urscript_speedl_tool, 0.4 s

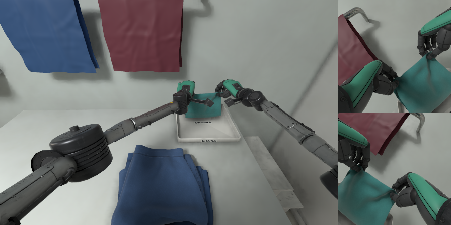R 245 375 642, -22 76 62, -19 -65 73, 0, tips 17 43 123, 22 59 125, 4 58 125, -12 51 120, -28 54 109. L 105 375 635, 19 76 62, -15 65 -75, 0, tips 16 -44 122, 21 -58 126, 4 -53 125, -12 -49 121, -27 -51 109. Base. Head 6 31. Camera 532, -1 61 79, 100 1 0

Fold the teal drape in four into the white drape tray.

speedl(in_tool([0.012, -0.054, 0.000, 0.11, 0.04, 0.01]), a=5) # right
rq_move(255) # right
set_thumb([0.000, 0.000, 0.000]) # right
set_index([0.000, 0.000, 0.000]) # right
set_middle([0.000, 0.000, 0.000]) # right
set_ring([0.000, 0.000, 0.000]) # right
set_little([0.000, 0.000, 0.000]) # right
speedl(in_tool([0.008, 0.058, -0.001, -0.11, 0.01, -0.06]), a=5) # left
rq_move(255) # left
set_thumb([0.000, 0.000, 0.000]) # left
set_index([0.000, 0.000, 0.000]) # left
set_middle([0.000, 0.000, 0.000]) # left
set_ring([0.000, 0.000, 0.000]) # left
set_little([0.000, 0.000, 0.000]) # left
set_base([0.000, 0.000, 0.000])
set_head([0.00, 0.00])
